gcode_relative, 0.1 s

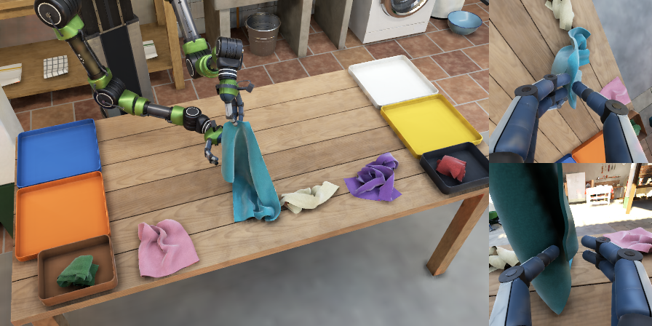R 661 29 148, 91 -40 -9, -40 -92 0, 31, tips 0 -24 145, 12 23 146, -12 24 146. L 700 70 344, 32 0 -95, 55 -82 18, 3, tips 0 11 146, 12 -9 147, -12 -10 147. Base. Camera 1617 -609 1393, -53 41 -74, 62 79 0

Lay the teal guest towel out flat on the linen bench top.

T1 G91 G1 X0.0 Y0.0 Z0.0 A0.0 B0.0 C0.0 S26.7
T2 G91 G1 X0.0 Y0.0 Z0.0 A0.0 B0.0 C0.0 S0.0
